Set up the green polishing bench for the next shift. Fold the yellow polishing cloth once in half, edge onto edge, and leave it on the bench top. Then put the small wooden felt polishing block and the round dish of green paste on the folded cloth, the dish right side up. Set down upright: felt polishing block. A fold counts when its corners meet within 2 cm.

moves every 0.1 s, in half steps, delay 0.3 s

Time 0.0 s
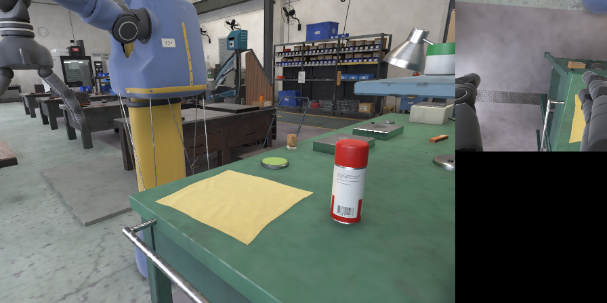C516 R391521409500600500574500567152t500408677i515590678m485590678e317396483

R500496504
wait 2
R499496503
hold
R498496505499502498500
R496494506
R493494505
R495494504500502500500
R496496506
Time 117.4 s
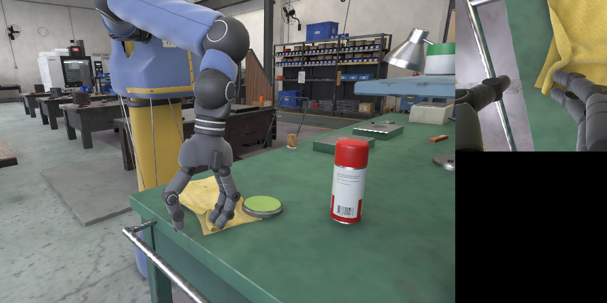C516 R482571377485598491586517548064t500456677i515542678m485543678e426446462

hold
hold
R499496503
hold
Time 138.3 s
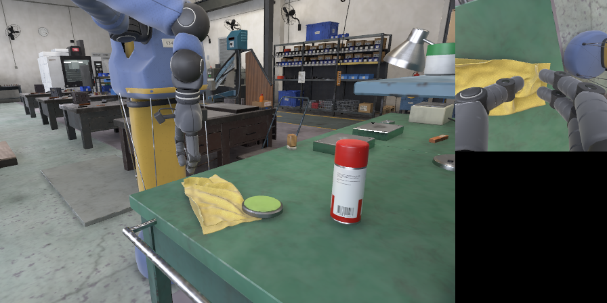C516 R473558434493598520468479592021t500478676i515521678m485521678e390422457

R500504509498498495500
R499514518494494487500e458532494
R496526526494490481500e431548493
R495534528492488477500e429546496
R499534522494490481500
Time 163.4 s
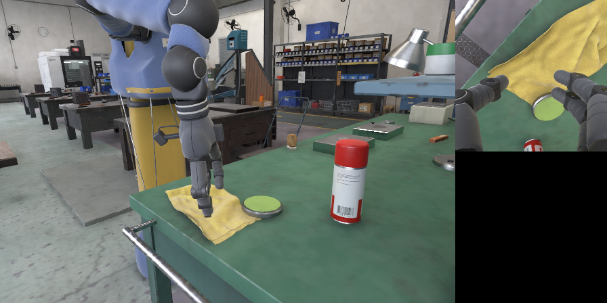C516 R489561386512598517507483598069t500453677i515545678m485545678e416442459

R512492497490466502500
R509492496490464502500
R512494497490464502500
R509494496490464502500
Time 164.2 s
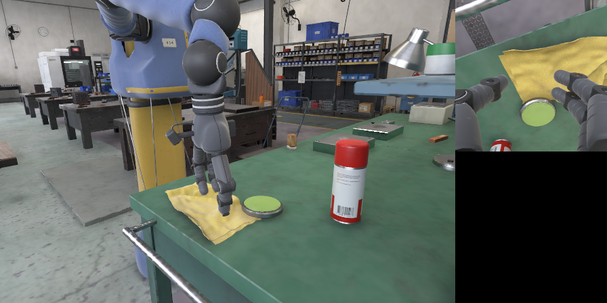C516 R493560382503600507460495591069t500453677i515545678m485545678e425438461

R507490497492474501500
R503500501495480502500
hold
hold
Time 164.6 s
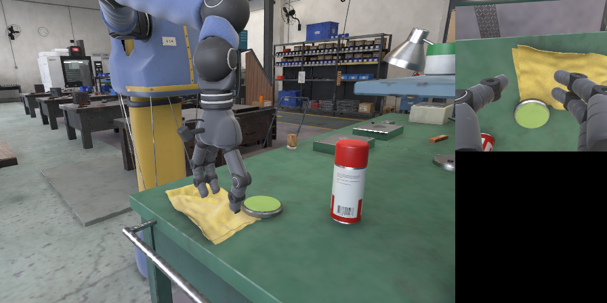C516 R495560381500600502439499579069t500453677i515545678m485545678e427438462

R500496504500500500500
hold
hold
hold
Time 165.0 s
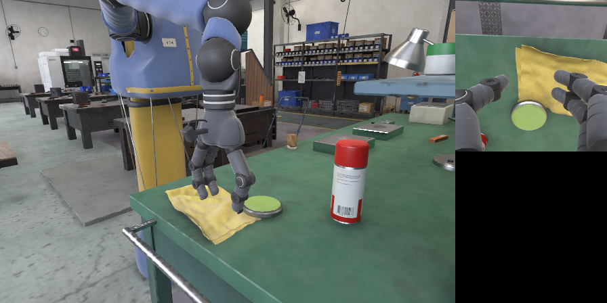C516 R495559380500600500436500577069t500453677i515545678m485545678e428437462

hold
hold
R500496504
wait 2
R509496525500502500500
R519494548500506500500
R531490576500510500500
R537490595500512500500
R544490605500512500500
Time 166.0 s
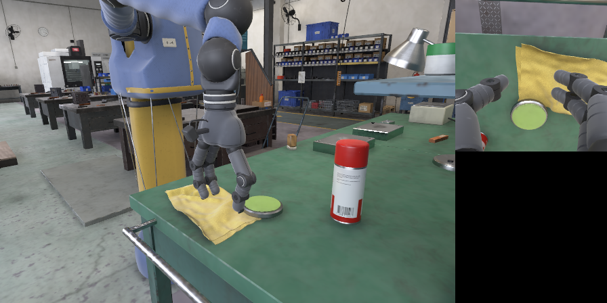C516 R497559383500600501437500577069t500453677i515545678m485545678e426436462

R545490607500514500500
R547490608500514500500
R547490608502514499500
R547490606502514499500e515502504
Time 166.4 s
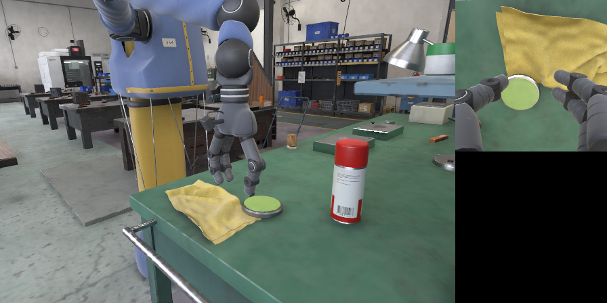C516 R506557403500600500444500583069t500453677i515545678m485545678e420432460

R546490604502512499500e525502507
R547490606503512501500e527504508
R547490606503514501500e534510509
R547492606502514499500e537512510
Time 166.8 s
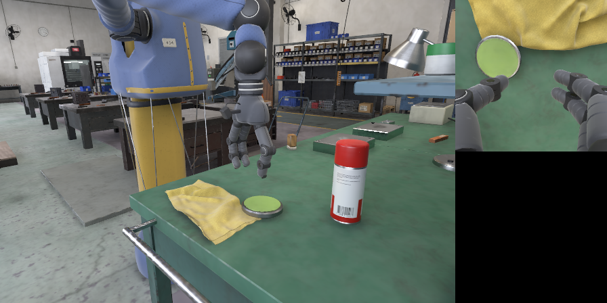C516 R517556425501600499453501588069t500453677i515545678m485545678e421431461

R547490606500514500500e538506512
R545492607500512500500e547492517
R547490606502512499500e553482521
R548488604502514499500e555488522
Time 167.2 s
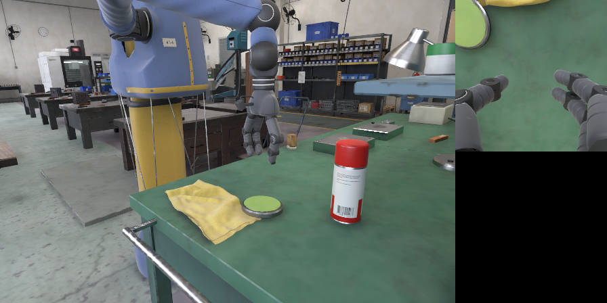C516 R527554447501600500462501593069t500453677i515545678m485545678e427431462

R547492606501514502500e555504522
R547490606500512500500e556508523
R546490604502512499500e554506524
R547490606502514499500e565482535
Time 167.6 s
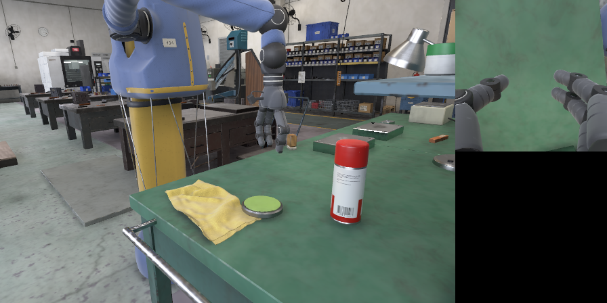C516 R538553469500600500472500596069t500453677i515545678m485545678e438428467

R545490607500514500500e570478539
R547490608500514500500e567496538
R546490604502514499500
R546492604502512499500
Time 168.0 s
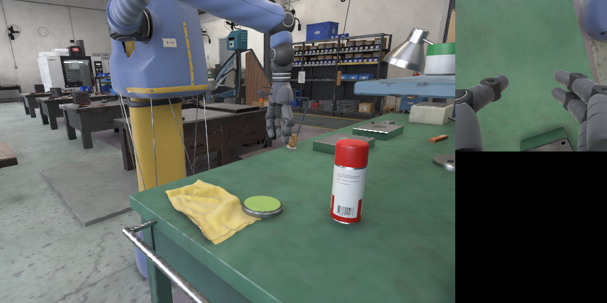C516 R548552491500600500482500598069t500453677i515545678m485545678e451425473

R546492604500512500500e569492548
R547490606500514500500e577474560
R545488603500512500500e568486555
R534492583500510500500e551506541
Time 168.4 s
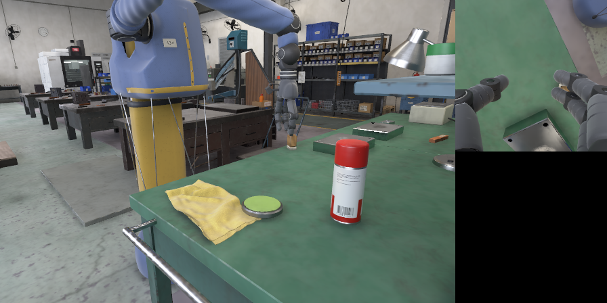C516 R559550513501600500492500600069t500453677i515545678m485545678e465425482

R525494557500508500500e534512527
R511498530e517508514
R503498512
hold
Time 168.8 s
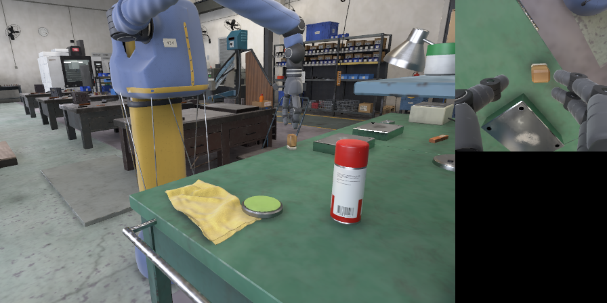C516 R568548532500600499500501600069t500453677i515545678m485545678e477423491

hold
hold
hold
R501498502
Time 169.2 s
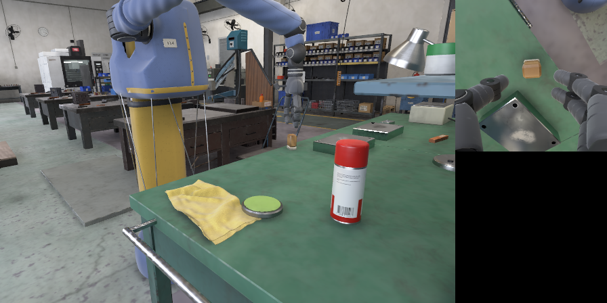C516 R569548535500600500501500600069t500453677i515545678m485545678e478423492

R502500499
hold
hold
hold
R498502505500494500500
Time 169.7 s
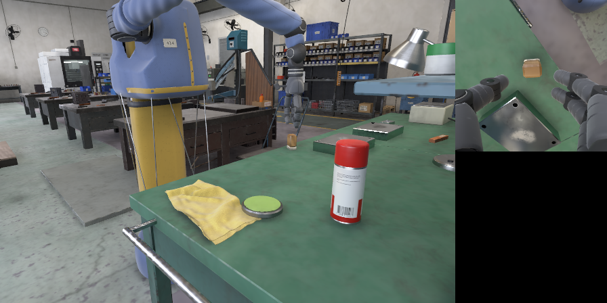C516 R569549534500600500501500600069t500453677i515545678m485545678e478423492

R498508505500488500500
R498518505500482500500
R495526504500480500500
R495536504500484500500
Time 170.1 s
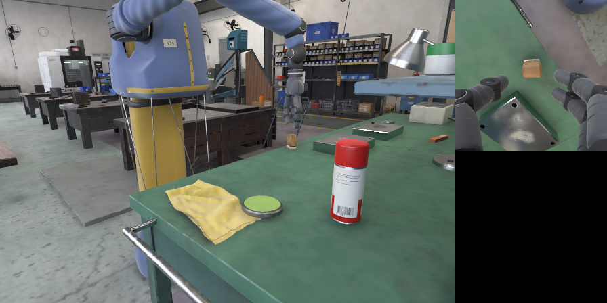C516 R569550535500600500497500600069t500453677i515545678m485545678e478424492

R498542505
R500544504
R501544502
R499540503
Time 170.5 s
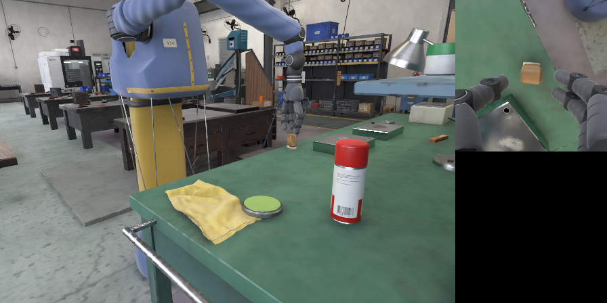C516 R568557535500600500486500599069t500453677i515545678m485545678e479428492

R499532503e506518504
R499518503e503510501
hold
hold
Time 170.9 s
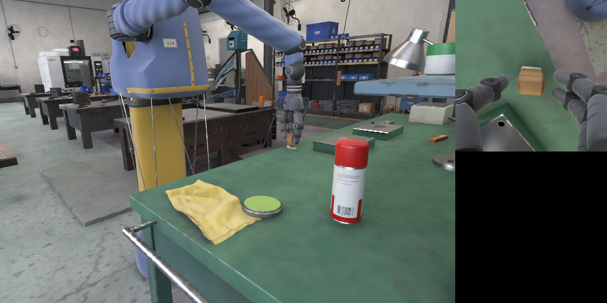C516 R568566535500600500486500599069t500453677i515545678m485545678e480433493

hold
Rt500504500i500496500m500496500
Rt500512500i500488500m500488500
Rt500512500
Rt500512500i500488500m500488500
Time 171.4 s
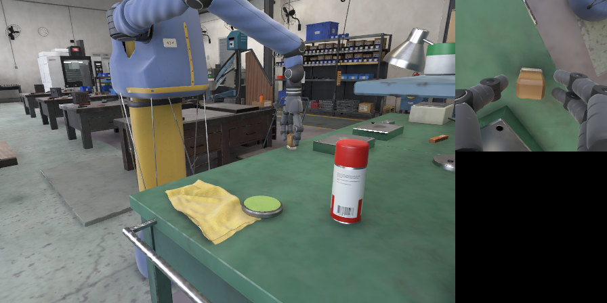C516 R568567535500600500486500599069t500453677i515545678m485545678e480434493

Rt500513500i500488500m500488500
Rt500513500i500488500m500488500
Ri500493500m500488500
Rt500506497i500496498m500497498
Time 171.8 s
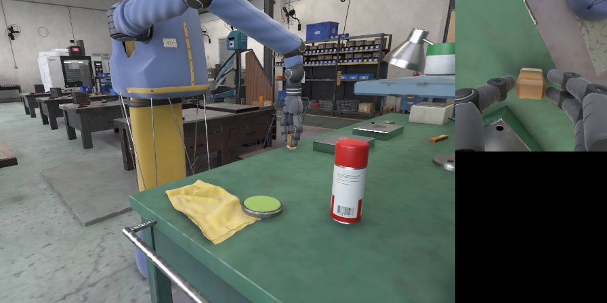C516 R568567535500600500486500599042t500467677i515532678m485532678e480434493

Rt500512495i500492497m500493497
R501500502t500517492i500488495m500489495
Rt500517494i500488496
Ri500486496m500487496
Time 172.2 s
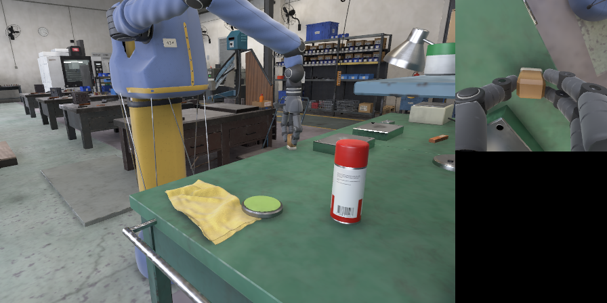C516 R568567535500600500486500599036t500470678i515529679m485528679e480434493

hold
hold
R499476503
R499456503
R500436500
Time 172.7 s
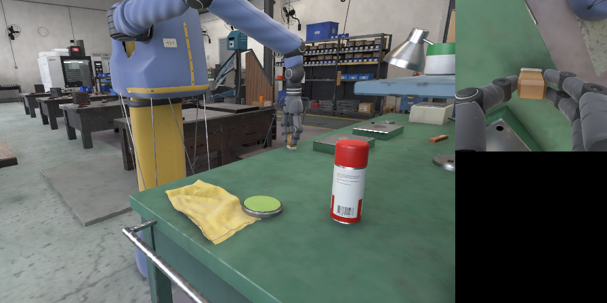C516 R568567535500600500486500599034t500472676i515529678m485529678e480434493

R497428499
R490430482
R482444464500498500500e470460481
R472464440500494500500
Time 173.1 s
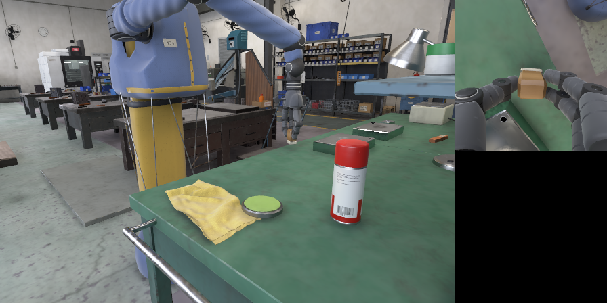C516 R568557534501600500486500599034t500472676i515529678m485529678e478426492

R464480422501492502500
R457492407501492502500
R456496404500492500500
R454498405500492500500e442492462
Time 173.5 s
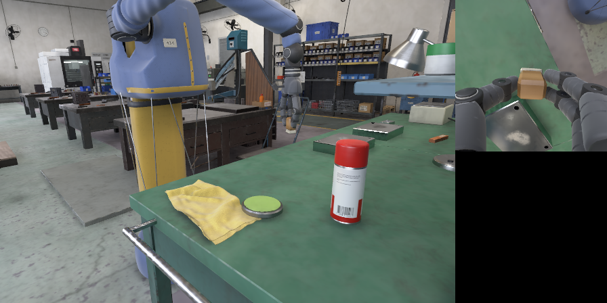C516 R563548524501600500483500599034t500472676i515529678m485529678e468419485

R455496406498492501500
R455496406498492501500
R455498406500492500500
R454498405500494500500e447494473
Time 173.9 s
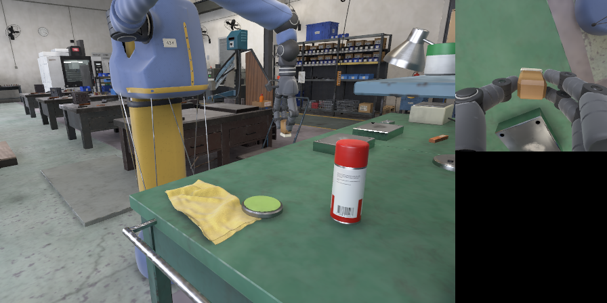C516 R553547503501600501477500597034t500472676i515529678m485529678e455417477

R455498402498494501500e454492479
R456496406498492501500
R455496406498492501500
R454494405498492501500
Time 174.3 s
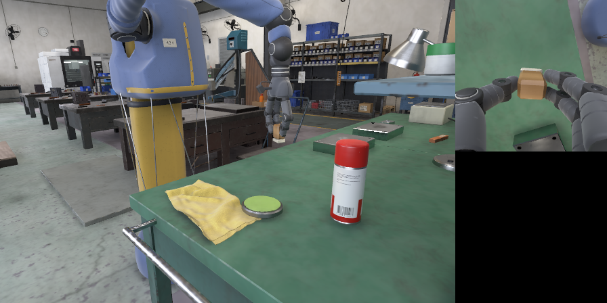C516 R543547482501600501472500596034t500472676i515529678m485529678e443415471

R454496405500492500500
R456496406500492500500e466502487
R455498406498494501500e469498489
R456496406498494501500e472500491
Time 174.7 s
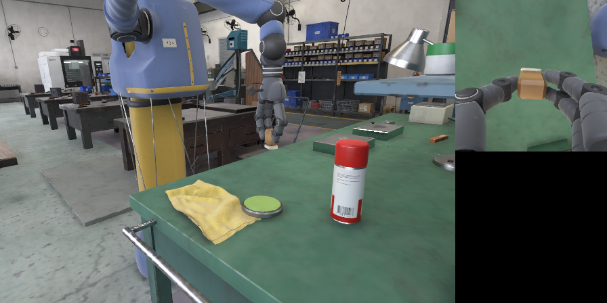C516 R532547461500600500466500594034t500472676i515529678m485529678e432415466

R456496404498492501500e468520486
R456494404498492501500e467534484
R452498405498492501500e475530487
R455496406498492501500e486518493
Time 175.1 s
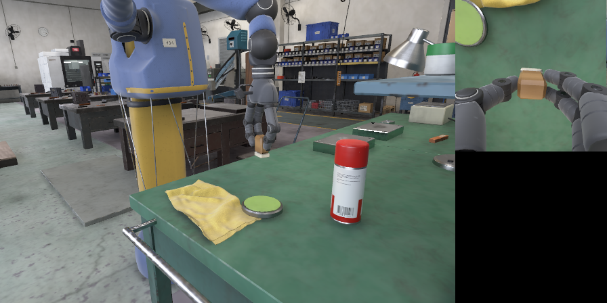C516 R522547440500600501461500592034t500472676i515529678m485529678e424415464

R456494406498494501500e494514496
R456494406497494499500e497532493
R455496406498492501500e499538494
R454498405500492500500e513530499
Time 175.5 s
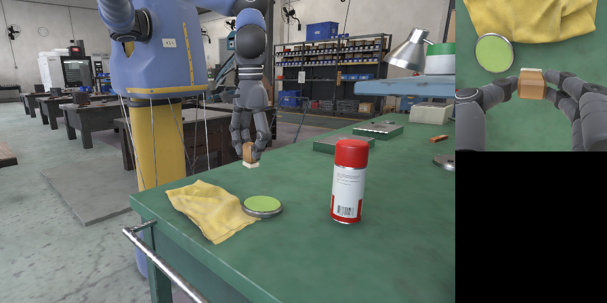C516 R512547419500600501456500590034t500472676i515529678m485529678e419419462

R456498406497492499500
R460502415497492499500
R466512428498494501500e529552502
R477536453498496501500e531566502
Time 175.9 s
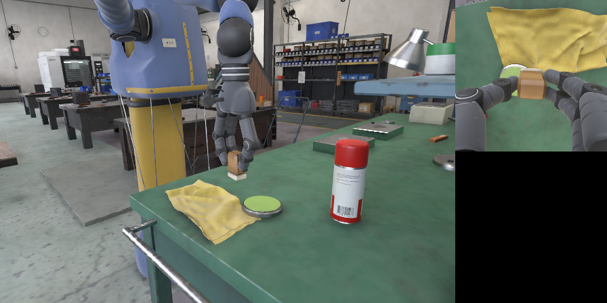C516 R502547398500600501451499587034t500472676i515529678m485529678e419424461

R488558477
R495558493
R497548503
R500532504
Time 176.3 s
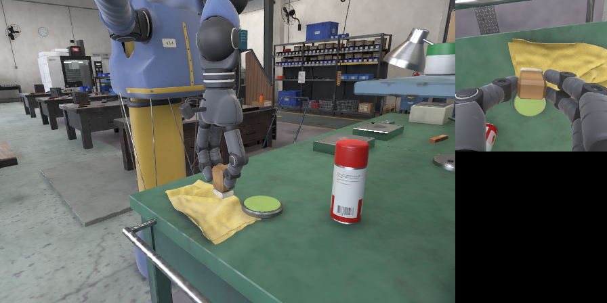C516 R495553384500600501447499585034t500472676i515529678m485529678e423433461

R500522504
R500516504
R501516506
R500510504
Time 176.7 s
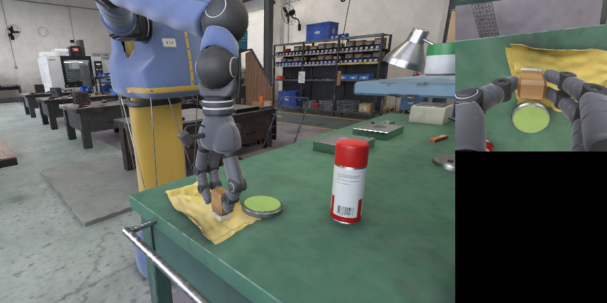C516 R495563383500600501447500585034t500472676i515529678m485529678e424439461

hold
hold
R500494504
hold
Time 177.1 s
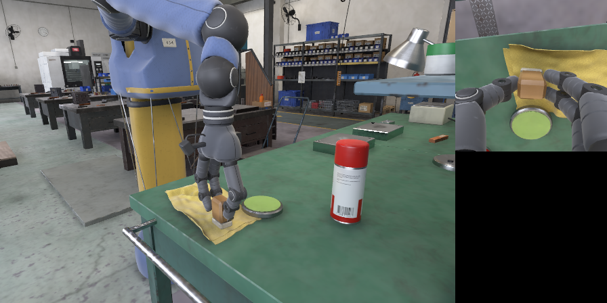C516 R495567383500600500447500585034t500472676i515529678m485529678e425441461

hold
R498496505
R498494505
hold
Rt500515496m500486496
